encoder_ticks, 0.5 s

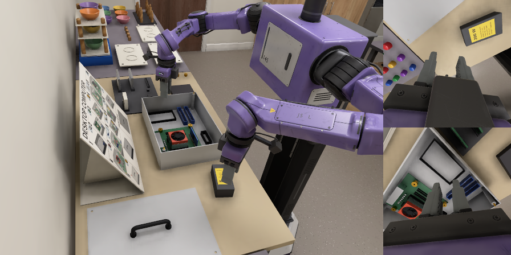R joints 62 52 112 112 -67 -117 -50, 462 -197 131, 0 0 -100, -57 -82 0, 22. L joints 130 76 43 127 -59 -94 30, 400 300 171, 0 -1 -100, -71 -70 0, 40. Torso joints 786. Base. Camera 702 753 740, -28 -73 -62, -95 30 8
2752,2640,3319,3320,1288,720,1477,22,3528,2907,2542,3490,1380,984,2384,40,786,0,0,2048

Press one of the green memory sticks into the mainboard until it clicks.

2641,2718,3431,3173,1220,787,817,22,3527,2906,2542,3490,1380,984,2385,40,786,0,0,2048
